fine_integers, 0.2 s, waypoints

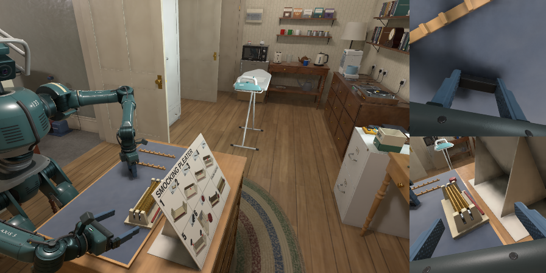R 662 -159 959, 27 92 -28, 96 -29 0, 110. L 448 194 862, 0 0 -100, 79 -61 0, 53. Base. Camera 1064 -587 1534, -27 85 -45, 95 32 2
66221,-15943,95870,-16530,-12290,-12419,11000,44794,19412,86245,-28185,-13856,-69,5291,0,0,0

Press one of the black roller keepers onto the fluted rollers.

66218,-15936,95867,-16530,-12291,-12419,11000,44796,19409,86245,-28184,-13864,-68,4089,10,-2,0
